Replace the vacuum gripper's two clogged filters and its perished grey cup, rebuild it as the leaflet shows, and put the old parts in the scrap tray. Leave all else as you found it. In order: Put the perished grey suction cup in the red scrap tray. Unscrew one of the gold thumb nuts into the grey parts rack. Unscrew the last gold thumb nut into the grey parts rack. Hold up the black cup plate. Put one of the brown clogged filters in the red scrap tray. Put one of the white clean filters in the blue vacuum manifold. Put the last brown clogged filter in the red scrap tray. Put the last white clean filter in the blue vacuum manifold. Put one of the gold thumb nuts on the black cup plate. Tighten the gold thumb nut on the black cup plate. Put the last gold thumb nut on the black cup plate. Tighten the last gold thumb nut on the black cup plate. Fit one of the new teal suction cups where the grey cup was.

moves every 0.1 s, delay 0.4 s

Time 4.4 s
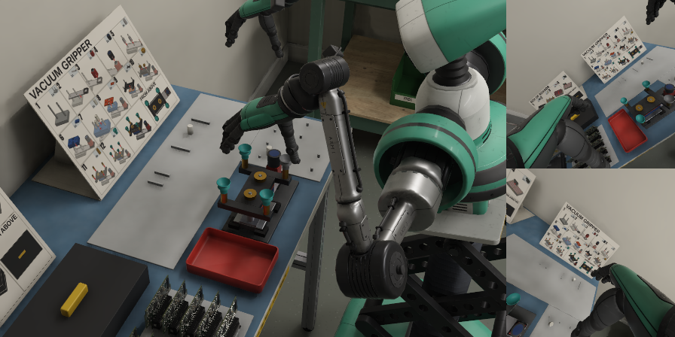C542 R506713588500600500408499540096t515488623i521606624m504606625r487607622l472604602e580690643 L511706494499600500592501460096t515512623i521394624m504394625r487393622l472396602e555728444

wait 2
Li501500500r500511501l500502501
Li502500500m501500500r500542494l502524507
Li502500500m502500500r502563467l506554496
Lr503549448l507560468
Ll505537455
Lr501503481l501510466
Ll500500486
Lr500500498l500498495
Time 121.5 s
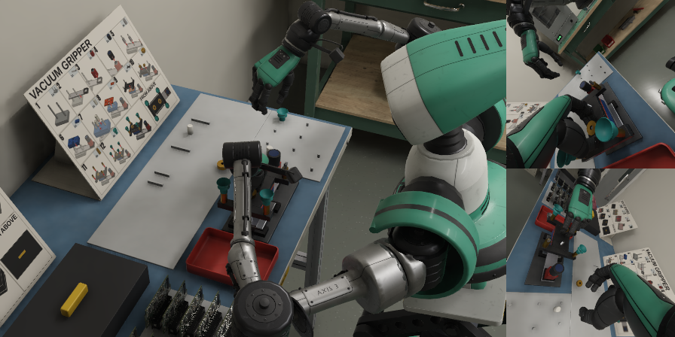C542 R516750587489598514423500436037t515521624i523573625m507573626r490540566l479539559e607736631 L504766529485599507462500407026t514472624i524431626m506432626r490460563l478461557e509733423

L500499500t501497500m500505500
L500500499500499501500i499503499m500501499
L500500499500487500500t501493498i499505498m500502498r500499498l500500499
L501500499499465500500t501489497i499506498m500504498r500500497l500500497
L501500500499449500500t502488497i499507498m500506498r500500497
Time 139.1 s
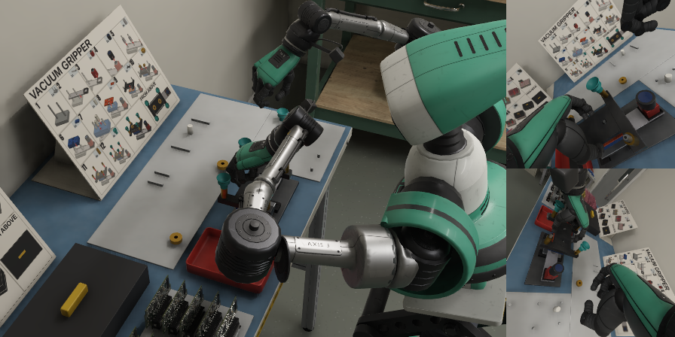C542 R516750587489598514423500436009t517530607i517565608m506543574r490540566l479539560e607736631 L507765538500600500594500465050t515487624i524422625m507421625r490460559l479460553e504717447

L500492500
Lr499499499
hold
hold
L495499494
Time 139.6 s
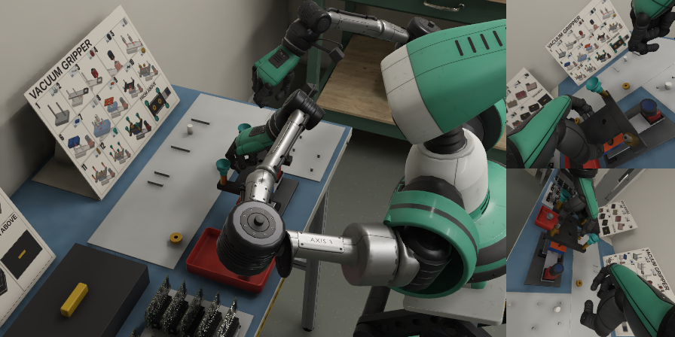C542 R516750587489598514423500436009t517530607i517565608m506543574r490540566l479539560e608735631 L506755537500600500594500465050t515487624i524422625m506422626r490459557l478459551e505712446

L487500488
L477502479
R500499498 L469503472
R500497494500502500500 L465503468
R499495489501503500500 L464503468
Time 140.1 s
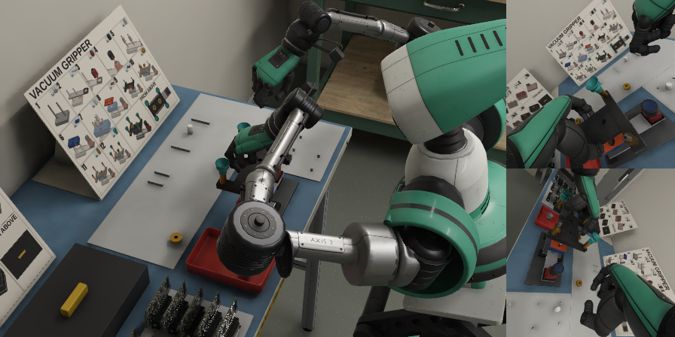C542 R516750587489598514423500436009t517530607i517565608m506543574r490540566l479539560e608735631 L506755537500600500594500465050t515487624i524422625m506422626r490458556l478459551e505712445

R498495479501505501500 L464502468e512508465
R496496468501508501500e479497497 L464502468500500500500e513507468
R495502459501511501500 L464503468e513508472
R494508453502513501500 L464503468e513507475
R494514450502513501500 L465504468500500500500e512508479
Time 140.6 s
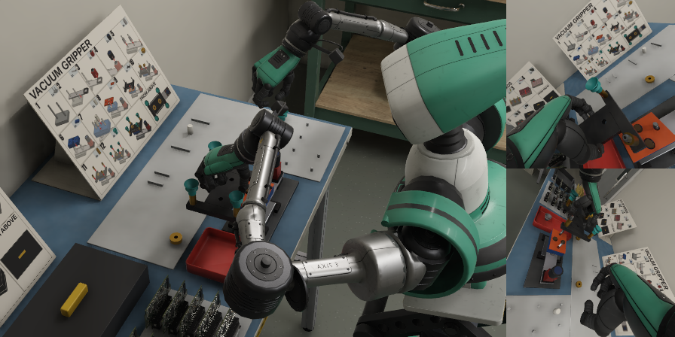C542 R516749585490598514421501438009t517530607i517565608m506543574r490540566l479539560e606735631 L489757522500600500594500465050t515487624i524422625m506422626r490458556l478459551e509718428

R494513450502513501500 L464502468e512506481
R495513450502513501500 L464503468
R495514452502512501500 L465503468
R495517459502511501500 L465503468
R496519467501509501500 L467502470
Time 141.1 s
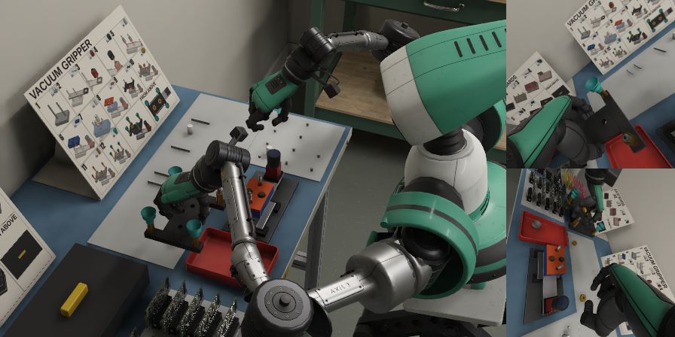C542 R513751563491598519411501455009t517530607i517565608m506543574r490540566l479539560e589735627 L470760504501600500594499465050t515487624i524422625m506422626r490458556l478459551e516723413

R498517479501506500500 L474501477
R500513489 L484500486
R501507496 L493499493
hold
hold
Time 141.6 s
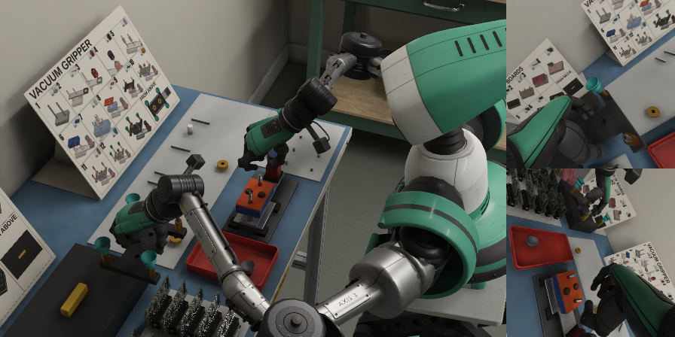C542 R510760540494597524403500475009t517530607i517565608m506543574r490540566l479539560e566735612 L450762487501600500594499465050t515487624i524422625m506422626r490458556l478459551e520726408

hold
L500498500
hold
R501502500
R501508500
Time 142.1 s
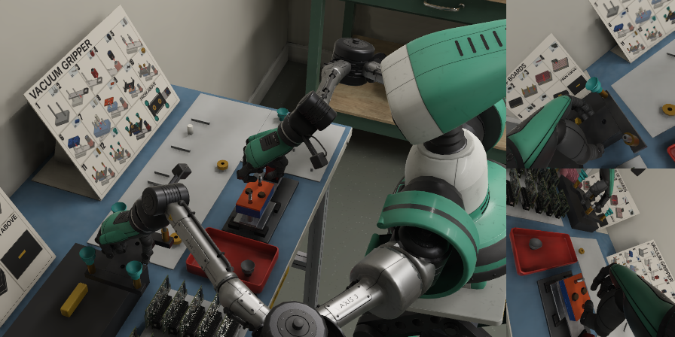C542 R510764537495597524403501478009t517530607i517565608m506543574r490540566l479539560e564736610 L446763482501600500594499465050t515487624i524422625m506422626r490458556l478459551e520726407

R500516500
R500521500500501501500e502507502
R500521500e502506502
R500515500
R501507499
hold
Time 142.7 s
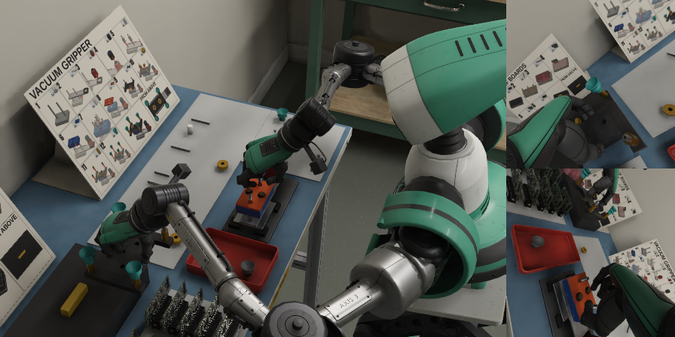C542 R510769537495597524403501478009t517530607i517565608m506543574r490540566l479539560e564738610 L446762482501600500594499465050t515487624i524422625m506422626r490458556l478459551e520726407

R501500500
Rt500503500i500497500
Rt500505500i501495500
Ri501495500
Ri501494500
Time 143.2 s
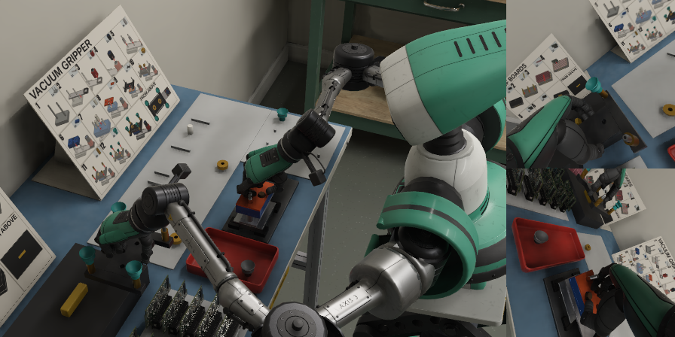C542 R510774536495597524402500478009t517530607i517565608m506543574r490540566l479539560e565740611 L446762482501600500594500465050t515487624i524422625m506422626r490458556l478459551e520727407

Ri500495500
Rt500499499i500498499
Rt501502497i501497497m500500498r500500498l500500498
R501497500t501503497i501496497m500500497r500500497
R501494500t501505498m500500497l501500498
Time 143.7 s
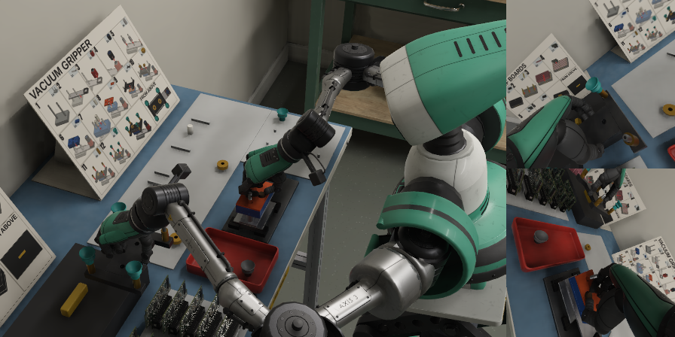C542 R510774536495597524402500478002t517534607i518559609m506543574r490540566l479539560e565740611 L446762482501600500594499465050t515487624i524422625m506422626r490458556l478459551e520727407

R500489499i501495498m500500497r500500497l501501498
R500484499t500505498i501494498m500500497l501501498
R501480500t500506497i501493497m500500497r500501498l500501498
R501479501
R500481501t500508497i501492496m500501498r500501498l500500498
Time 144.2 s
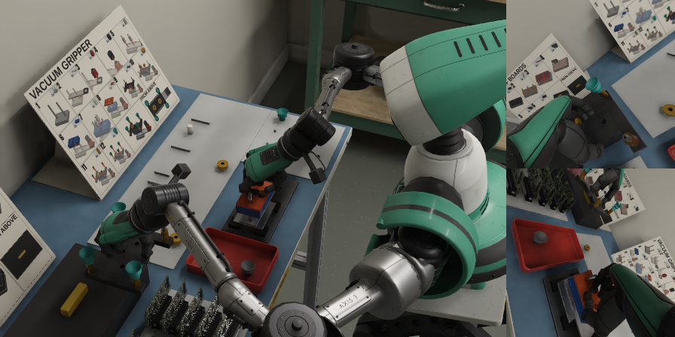C542 R510773536495597524402500478002t518534606i519558608m506543571r490540563l479539557e565740611 L446763482501600500594499465050t515487624i524422625m506422626r490458556l478459551e520727407

R500486500
R501493499t501509495i502491495m500501498r500501497l500501498
Rt501510495i502490495m500500498
hold
Rt501511494i502489494m500500498r499501498l500501498
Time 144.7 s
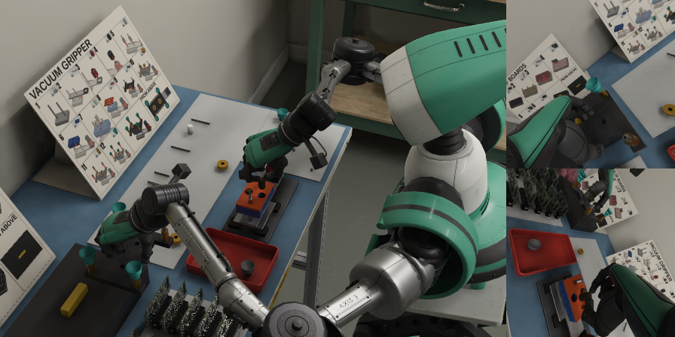C542 R510763537495597524402500478002t518533607i518558608m506544567r490541560l479540554e564736610 L446762482501600500594499465050t515487624i524422625m506422626r490458556l478459551e520727407

R500498499
R497496495
R492493488
R484492476 L501498500501500500500
R477493465e474490467
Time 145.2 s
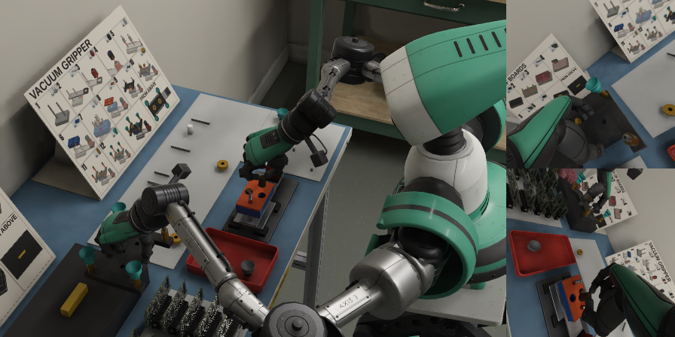C542 R510762536495597524402500478002t518533607i518558609m506544564r490543557l478542552e563735610 L446762482501600500594499465050t515487624i524422625m506422626r490458556l478459551e520727407

R474501459e474492462
R474511459e477499461
R476524463e482507466
R479534468e487512470
R483540474
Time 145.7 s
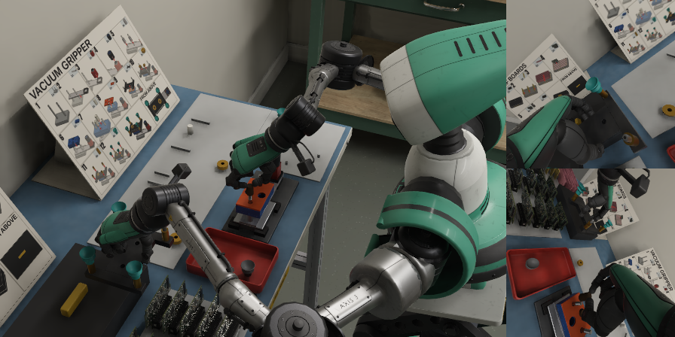C542 R502759524495597524402501478002t518534607i518558609m506544564r490543556l478542551e555732600 L446762482501600501594500465050t515487624i524422625m506422626r490458556l478459551e521727407

R487542480
R492540487
R496534493
R499524497
R500514500t501509496i502491495m500500499
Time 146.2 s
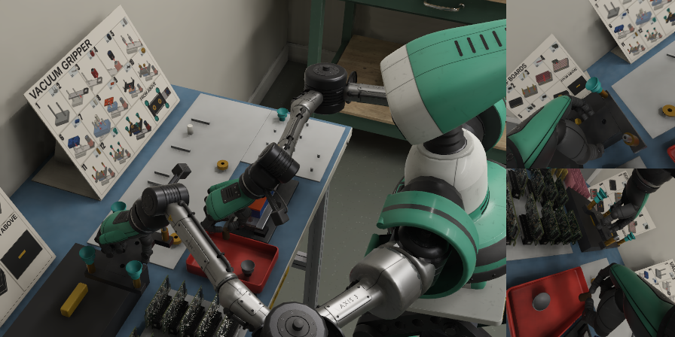C542 R491775506496597525402501478002t518534607i518558609m506544564r490543556l478542551e546735582 L446762483501600501594500465050t515487624i524422625m506422626r490458556l478459551e521726407

R501506500t500503499i500497499
Rt500499500i500501500m500500501
Rm500500501 L500499500
Rt501498500i500503500
Rt500497500i499503500
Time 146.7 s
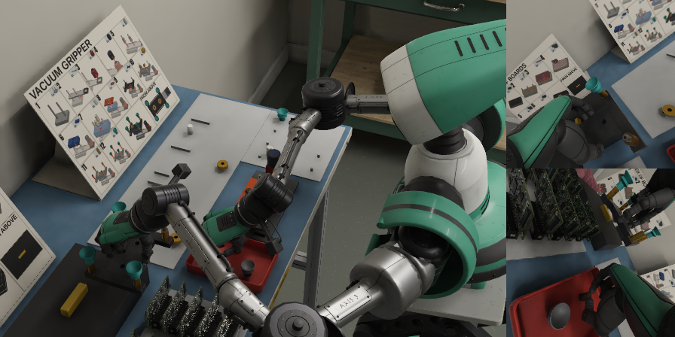C542 R489788503495597524402500478003t518533607i519558609m507544563r490543556l478542551e546743578 L446762483501600501594500465050t515487624i524422625m506422626r490458556l478459551e521726407

Rt500493501i499508499m500500501r500499501l500499501
Rt499493500i499509500m500499505r500498504l500500503
Rt499496499i499506499m500499507r500499504l501498505
Rm500499507r501498504l500499503
Rt500501500m500500505r500499505l501498504
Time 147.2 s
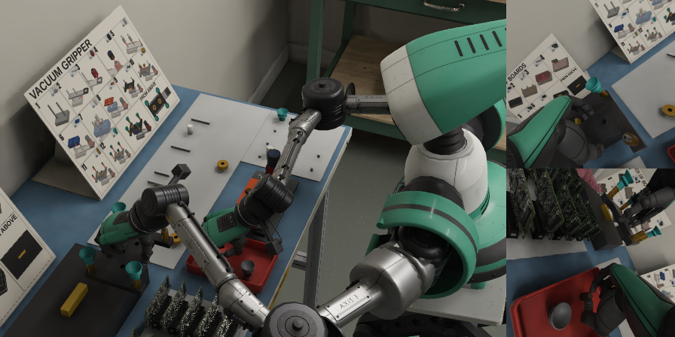C542 R489789503495597524402500478007t518530607i518561609m506544564r490543556l478542551e546743578 L446763483501600501594500465050t515487624i524422625m506422626r490458556l478459551e521726407

Rr500500505
Rl501499503
Rm500500501r500500502
Rl500500501
hold
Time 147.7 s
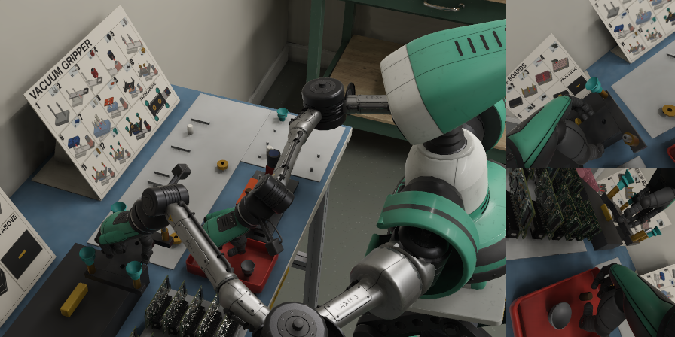C542 R489788503495597524402500478015t517525606i517568607m506543573r490540563l478539557e546743578 L446763483501600501594500465050t515487624i524422625m506422626r490458556l478459551e521726407

hold
R501499500
hold
R501499500
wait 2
R501491501e499493501
R501480503e499488503
R503468508e500485507
R505459513e502483512
R507456521e505482518
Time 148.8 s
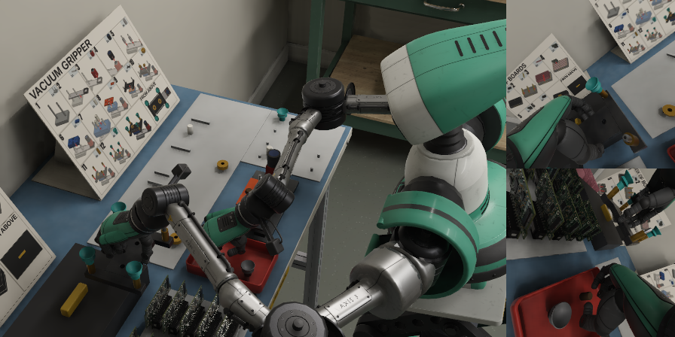C542 R489788503495597524402500478015t517526607i517568607m506543574r490540566l479539559e546743578 L446763483501600501594500465050t515487624i524422625m506422626r490458556l478459551e521726407

R509458528e508483523
R511465533e512487528
R512473538
R514482543500500499500
R515490546
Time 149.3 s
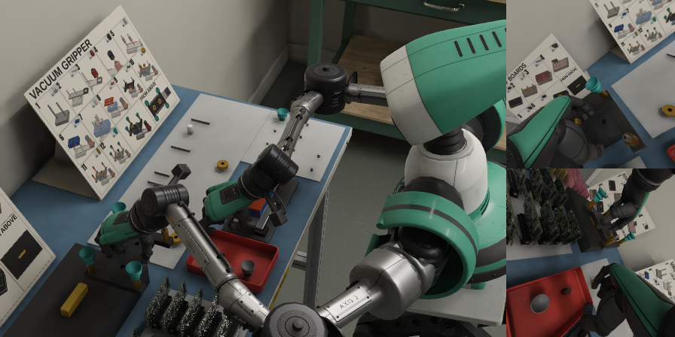C542 R491771509494597524402500478015t517526607i517568607m506543574r490540566l479539559e547735584 L446763482501600501594500465050t515487624i524422625m506422626r490458556l478459551e521727407

R515496549
R516499550e534503538
R516500551e538502536
R516500550e541503533
R516501550
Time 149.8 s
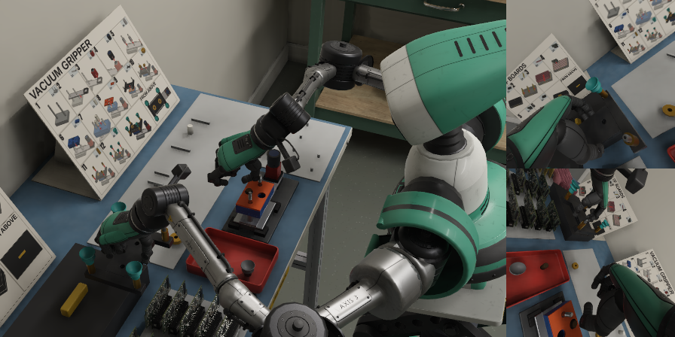C542 R497758531494597524402500478015t517526607i517568607m506543574r490540566l479539559e556732602 L446763482501600501594500465050t515487624i524422625m506422626r490458556l478459551e521727407

R516502550
R516506549
R515509547
R514517543
R512524539
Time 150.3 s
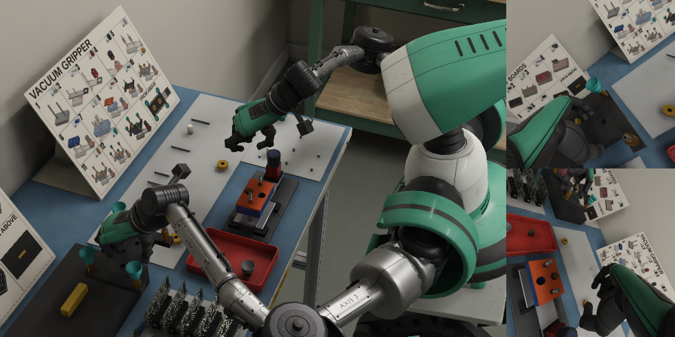C542 R505758558495597524402500478015t517526607i517568607m506543574r490540566l479539559e577734621 L446762483501600501594500465050t515487624i524422625m506422626r490458556l478459551e521726407

R511532534
R509536529
R507531521
R505521513
R503510506
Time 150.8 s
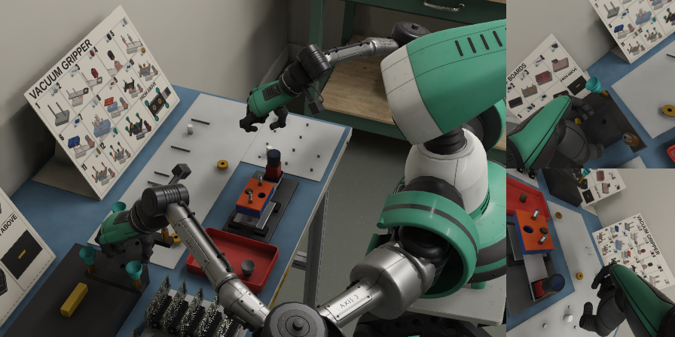C542 R512766583495597524402500478015t517526607i517568607m506543574r490540566l479539559e602737630 L446762483501600501594500465050t515487624i524422625m506422626r490458556l478459551e521726407

hold
hold
hold
hold
R501504500
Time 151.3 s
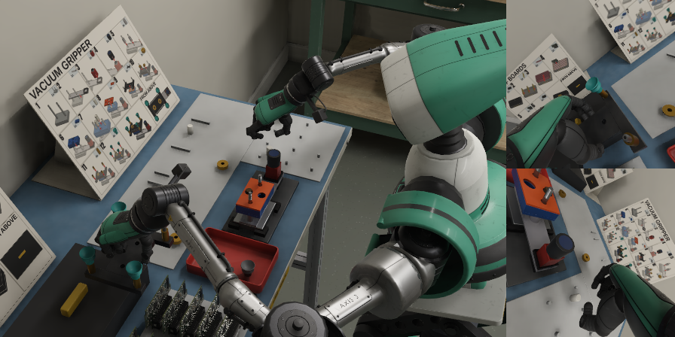C542 R515780593495597524402501478015t517526607i517568607m506543574r490540566l479539559e614739631 L446762483501600501594500465050t515487624i524422625m506422626r490458556l478459551e521726407

R501510500
R501516500
R501519500
R501517500
R501511500
Re501497501
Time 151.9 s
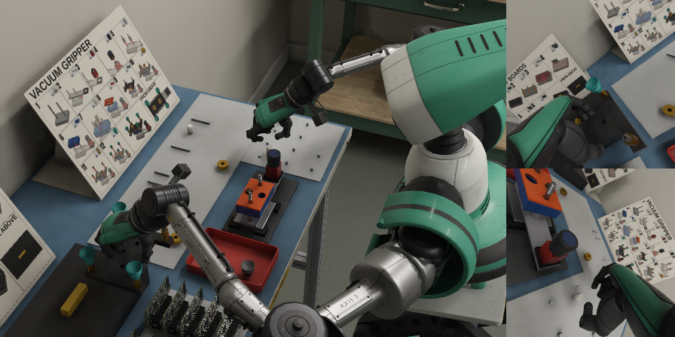C542 R515783593495597524402501478015t517526607i517568607m506543574r490540566l479539559e614740631 L446762483501600501594500465050t515487624i524422625m506422626r490458556l478459551e521726407

hold
hold
hold
Rt500503500i500497500
R500500500t500505500i500495501
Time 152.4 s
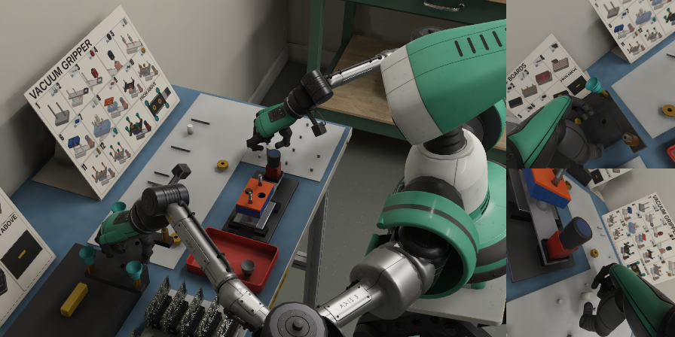C542 R515789593495597524402501478015t517526607i517568607m506543574r490540566l479539559e614741631 L446763483501600501594500465050t515487624i524422625m506422626r490458556l478459551e521726407

hold
Ri501495500
Ri501494500
Rt501501500i501494500
Rt500502500i500494500
hold
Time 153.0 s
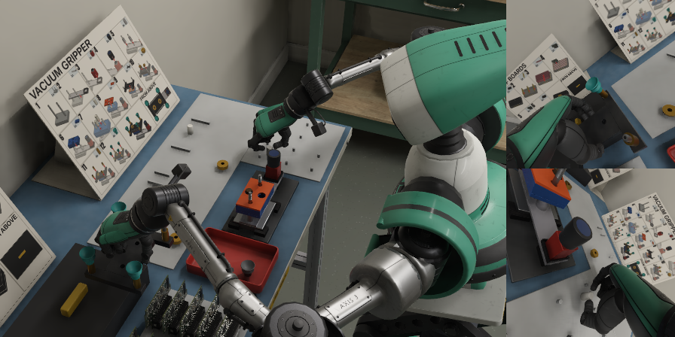C542 R515789593495597524402501478008t517530607i517564608m506543574r490540566l479539559e614741631 L446762483501600501594500465050t515487624i524422625m506422626r490458556l478459551e520727407

Rt500503498i500497497m500500499r500500499
Rt501507496i502494495m500500497r500500497l501501498
R501499500t501510495i502491494
R501496500t501508496m500500497r500500497l501500497
R501492500t501509495i502489494m500500497r500500497l500500498
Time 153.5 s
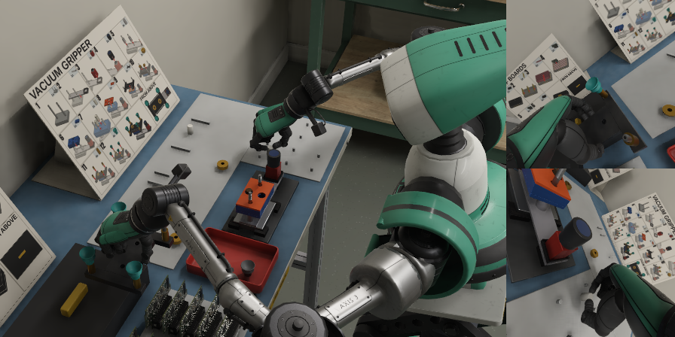C542 R515789593495597524402501478004t517531607i518558609m507543574r490540566l479539559e614741631 L446762483501600501594500465050t515487624i524422625m506422626r490458556l478459551e520727407

R500484500m500500497r500500497l500500498
R500479500m500500497r500500497l500500498
R500480500
R501485500t501509496i500488494m500500497r500501497l500501498
R501492499
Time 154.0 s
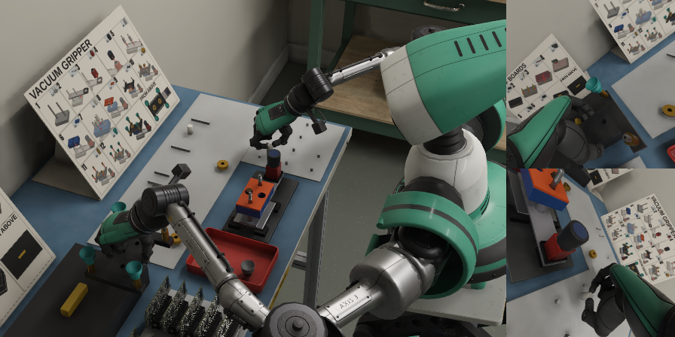C542 R515787593495597524402501478002t518533606i520558608m507543569r490540562l479540556e614740631 L446763483501600501594500465050t515487624i524422625m506422626r490458556l478459551e520727407

Rm500500497l500501498
R500499500t501509495m500501498r500501498l500501498
hold
hold
Rm500501499r499502499
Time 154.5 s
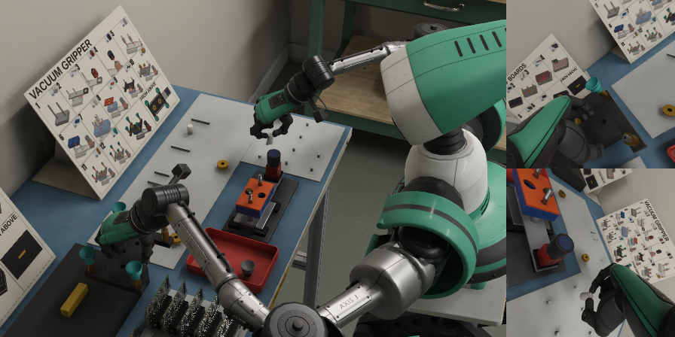C542 R515779593495597524402501478002t518533607i518558609m507543565r490541558l478541553e614738631 L446762483501600501594500465050t515487624i524422625m506422626r490458556l478459551e520727407

R500495497
R500487492
R499475485
R498464477
R497460469
R496465463e463490495
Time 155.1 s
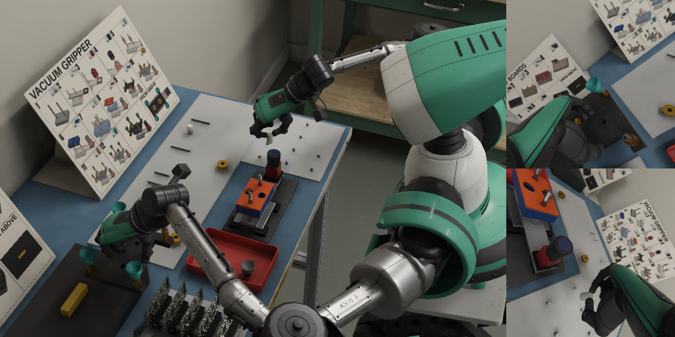C542 R515778592495597524402501478003t518533607i518558609m507545563r490543556l478542551e613738631 L446762483501600501594500465050t515487624i524422625m506422626r490458556l478459551e520727407

R495475457
R495485451
R495492447
R494495446
R494498447
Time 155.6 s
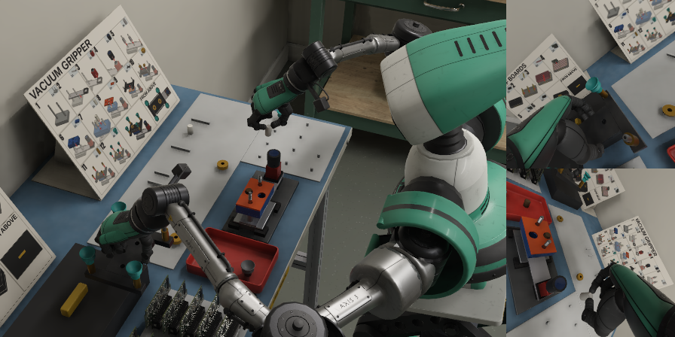C542 R514760576495597524402500478003t518533607i518558609m507545563r490543556l478542551e600735630 L446762483501600501594500465050t515487624i524422625m506422626r490458556l478459551e521727407

R495501449e458494472
R496508457
R498517469
R499521482
R500520493
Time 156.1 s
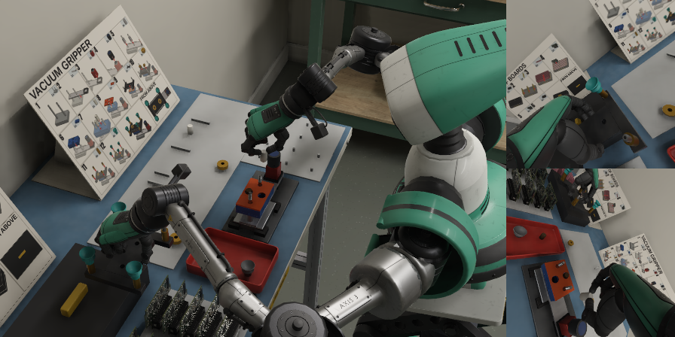C542 R511757548495597524402501478003t518533607i518558609m507545563r490543556l478542551e574733618 L446763483501600501594500465050t515487624i524422625m506422626r490458556l478459551e520726407

R501514498
R501506500
hold
hold
hold
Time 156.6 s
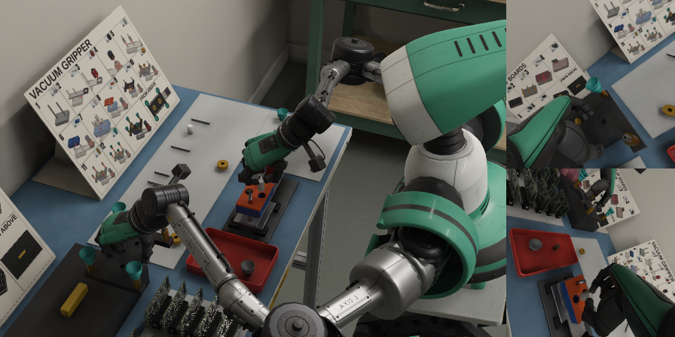C542 R510766536495597524402501478003t518533607i518558609m507545563r490543556l478542551e563735610 L446763483501600501594500465050t515487624i524422625m506422626r490458556l478459551e520727407

R501501501
R501502501
R501505501
R501507501
R501507502
R501506501
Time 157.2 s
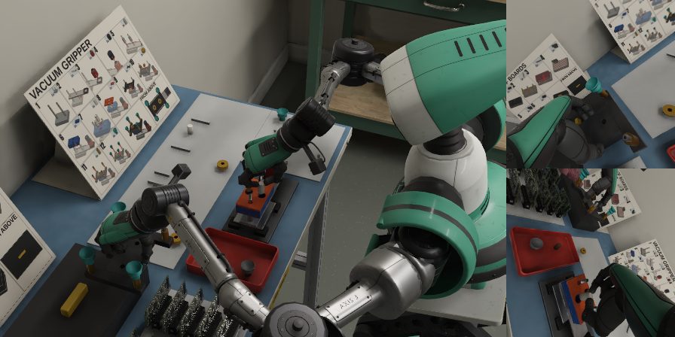C542 R510767536495597524402500478003t518533607i518558609m507545563r490543556l478542551e564736610 L446762483501600501594500465050t515487624i524422625m506422626r490458556l478459551e521727407

R501505500
R501503500
hold
hold
hold
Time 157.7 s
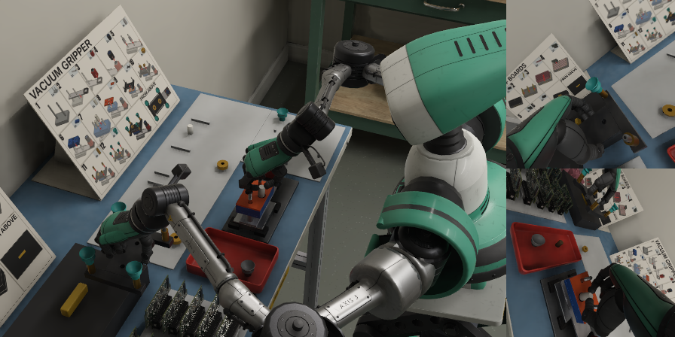C542 R510770536495597524402500478003t518533607i518558609m507545563r490543556l478542551e565738611 L446763483501600501594500465050t515487624i524422625m506422626r490458556l478459551e520727407

R500501500i503488492
R500503500
R501505500
R503507497
R503507496
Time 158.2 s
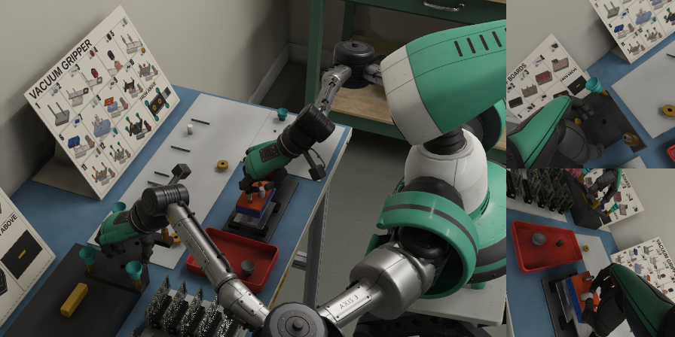C542 R510771536495597524402500478003t518533607i519558609m507545563r490543556l478542551e565738611 L446762483501600501594500465050t515487624i524422625m506422626r490458556l478459551e520727407

R504507495t502507497i495490493
Rt501502499i497496498
R502504497t500499500i501500500
Rt500499499i503501500
Rt500498500i503502500
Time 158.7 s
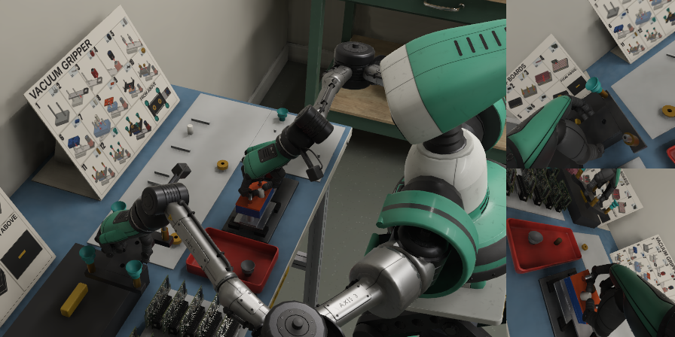C542 R509773538495597523402499480002t516533607i526556608m507545563r490543556l478542551e565739611 L446762483501600501594500465050t515487624i524422625m506422626r490458556l478459551e520727407

Rt500497500i502503500
Rt500495501i501508501m500499503r500498502l500499501
Rt500497500i496510501m500498507r500499504l501497503
Rt501499500i494510501m500498507r501497505l501498505
Ri492507500m500500506r500499506l501499503
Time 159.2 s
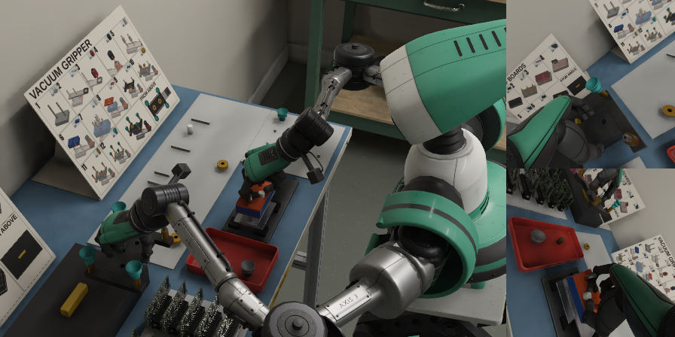C542 R510774537495597523402500479005t516532607i525558608m507545563r490543556l478542551e565740611 L446763483501600501594500465050t515487624i524422625m506422626r490458556l478459551e520727407

Ri493503500m500500505r500500504l500500502
Rr500501503l500500502
Ri499497500r500500502
R501499500r500500502l501500502
Ri499496500
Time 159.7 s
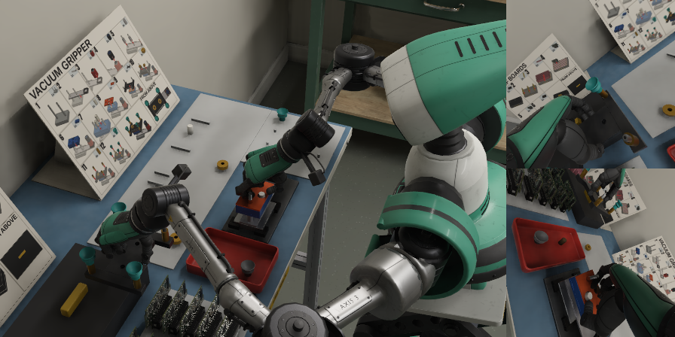C542 R510774536495597524402500478013t517528607i518569608m507543571r490540562l479539556e565740611 L446762482501600501594500465050t515487624i524422625m506422626r490458556l478459551e521727407

R501498500i500498500r500500501l500500502
R501491500
R500482500l500500501e498489499
R496473501e497484499
R492468503
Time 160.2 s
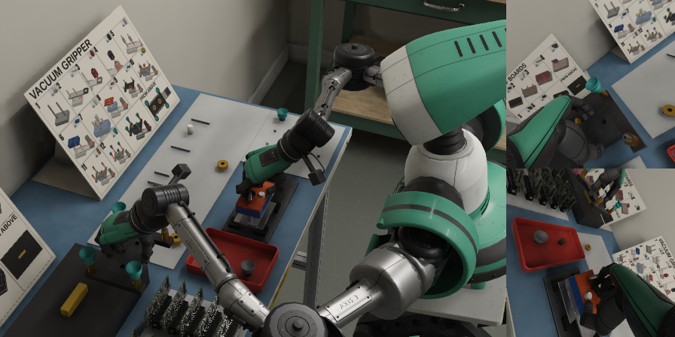C542 R510774536495597524402500478011t517528607i517566608m507543574r490541565l479539558e565740611 L446762482501600501594500465050t515487624i524422625m506422626r490458556l478459551e521727407

R489478505t500501500
R488491505
R490502504
R493506503
R497505502
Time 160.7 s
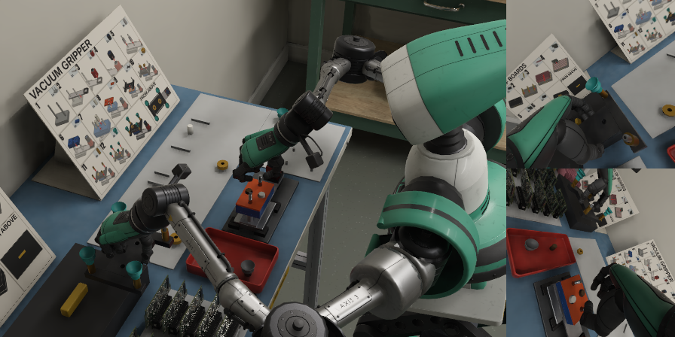C542 R508762537495597524402500478011t517528607i517565608m507543574r490541566l479539559e564734610 L446762482501600501594500465050t515487624i524422625m506422626r490458556l478459551e521726407

hold
hold
R500506500
R500513500 Li498514498m500516495r500499500
R501519501
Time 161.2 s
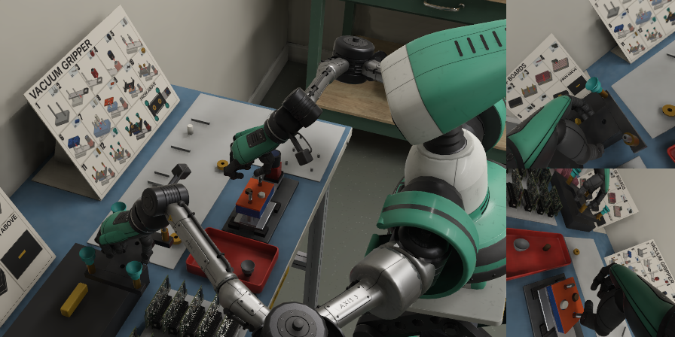C542 R503764539495597524402501478010t517529607i517565608m507543574r490541566l479539559e564735610 L446763483501600501594500465050t515487624i524422625m506422626r490458556l478459551e521726407

R501522501
R501518500500501500500
R501511500
R500505500
hold
